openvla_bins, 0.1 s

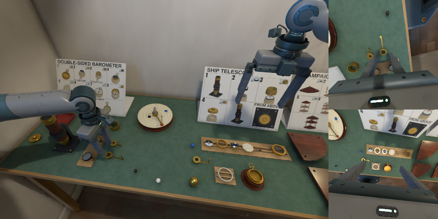R 325 -27 518, 0 74 67, 99 11 -13, 128. L -256 160 654, 0 74 67, -26 65 -72, 46. Base. Head 10 42. Camera 633, 0 -74 -67

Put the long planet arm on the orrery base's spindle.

128 128 128 128 128 128 255 129 136 135 128 128 128 93 128 128 128 128 128
